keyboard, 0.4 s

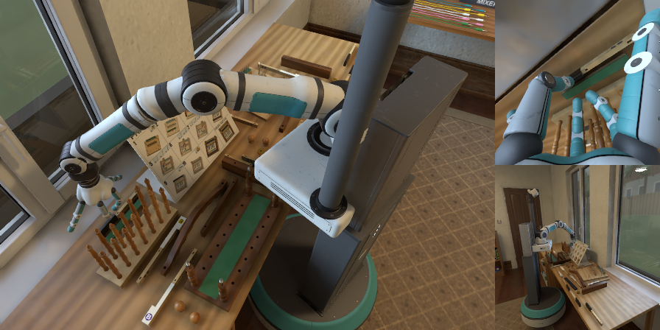R -452 930 580, 0 100 0, 89 0 -45, 29, tips 0 -23 147, 111 -36 131, 13 18 147, -13 18 147, -111 -36 131. Base. Camera 1017, 0 77 63, 100 0 0

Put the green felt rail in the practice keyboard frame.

> a1 f40 x1 thumb 0 2 -1 middle -1 -1 0 ring 1 -1 0
